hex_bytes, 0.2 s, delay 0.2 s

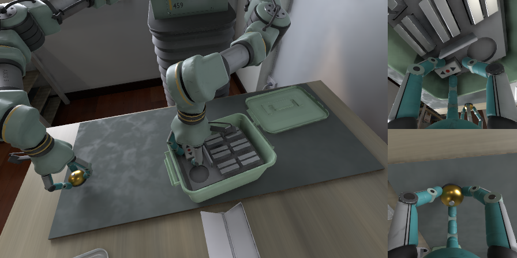R -383 498 258, 0 100 0, 41 0 91, 41, tips 0 -30 146, 25 13 146, -24 13 146. L -40 446 292, -9 100 3, 35 6 -94, 38, tips 0 29 147, 21 -12 148, -24 -12 147. Base. Camera 554, -5 76 64, 100 7 0

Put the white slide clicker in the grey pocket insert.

800800800800800800D0F8008008008008008008008008007FC7F0788800800800AD78008008007FC80D80A7D97C480A800800800
